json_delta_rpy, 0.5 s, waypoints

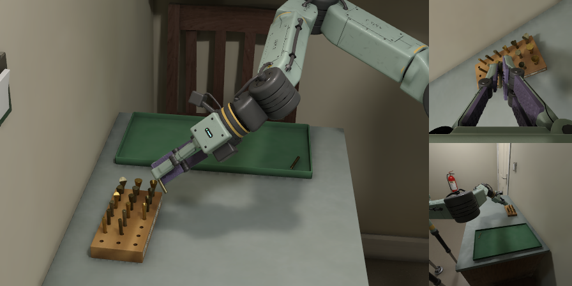R 778 175 117, 77 11 -63, -26 -84 -47, 6. Base. Camera 635 1270 790, 4 -87 -49, -100 -7 4

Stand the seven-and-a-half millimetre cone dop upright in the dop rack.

{"arm": {"position": {"x": 13.2, "y": 38.4, "z": 2.4}, "rotation": {"roll": -25.9, "pitch": -13.8, "yaw": 14.0}, "grip": 0.00}, "base": {"forward": 0.1, "left": 0.0, "turn_left": 0.0}}
